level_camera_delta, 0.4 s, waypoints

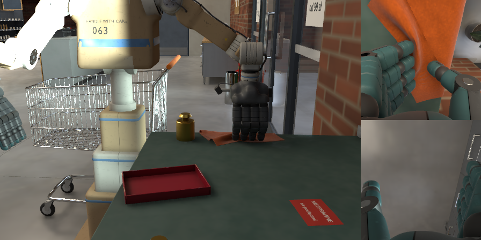R -578 323 963, 0 100 0, 100 0 -9, 156, tips 0 -96 181, 43 93 184, 14 93 184, -14 93 184, -43 93 184. L 228 373 1142, 0 100 3, 6 -3 100, 24, tips 0 26 180, 43 -23 183, 14 -23 183, -14 -23 183, -43 -23 183. Camera 401, 0 28 96, 100 1 0

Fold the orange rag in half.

R500500500500500500500 L499502516501503501501t500500500i500500500m500500500r500500500l500500500
